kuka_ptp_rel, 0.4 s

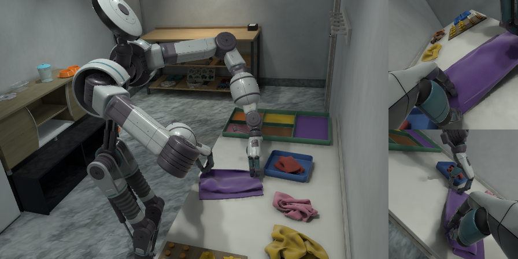R joints 88 37 -119 140 15 -89 110, 400 -31 69, 0 0 -100, 99 10 0, 0, tips 20 55 150, 30 70 155, 6 65 152. L joints 111 29 -138 95 -21 12 100, 638 33 26, 1 -7 -100, -17 98 -7, 32, tips 21 -32 153, 30 -84 155, 6 -84 154. Torso joints 530. Base. Camera 716 -1452 1024, -21 87 -45, 98 20 -7

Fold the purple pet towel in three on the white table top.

R: PTP_REL {A1 -0.03, A2 -0.06, A3 0.00, A4 0.00, A5 0.01, A6 -0.07, A7 0.02}
L: PTP_REL {A1 1.47, A2 0.40, A3 -0.51, A4 1.04, A5 0.27, A6 0.22, A7 0.31}
L: GRIP(32.8)
L: SET_thumb({thumb_x 0.2, thumb_y 0.9, thumb_z -0.1})
